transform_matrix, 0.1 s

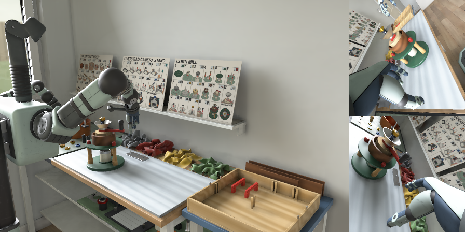R 436 -179 259, 0 0 -100, 73 69 1, 77, tips 12 -5 105, 20 84 106, 6 84 105, -8 34 55. L 360 323 183, 0 1 -100, -50 87 0, 40, tips 13 -3 104, 13 -75 106, 5 -36 62, -8 -34 55. Base. Camera -375 -1211 657, 70 66 -25, 68 -73 -1
right matrix: -0.687 0.727 0.004 0.436 0.727 0.687 0.004 -0.179 0.001 0.006 -1.000 0.259; gripper: 0.077; thumb: 0.012 -0.005 0.105; index: 0.020 0.084 0.106; middle: 0.006 0.084 0.105; ring: -0.008 0.034 0.055
left matrix: -0.866 -0.500 0.000 0.360 -0.500 0.866 0.005 0.323 -0.003 0.005 -1.000 0.183; gripper: 0.040; thumb: 0.013 -0.003 0.104; index: 0.013 -0.075 0.106; middle: 0.005 -0.036 0.062; ring: -0.008 -0.034 0.055
base: 0.000 0.000 0.000

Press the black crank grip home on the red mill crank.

right matrix: -0.705 0.709 0.002 0.428 0.709 0.705 0.003 -0.202 0.001 0.004 -1.000 0.254; gripper: 0.081; thumb: 0.012 -0.009 0.104; index: 0.020 0.088 0.105; middle: 0.006 0.088 0.105
left matrix: -0.866 -0.500 0.000 0.359 -0.500 0.866 0.006 0.323 -0.003 0.005 -1.000 0.183; thumb: 0.013 -0.004 0.104
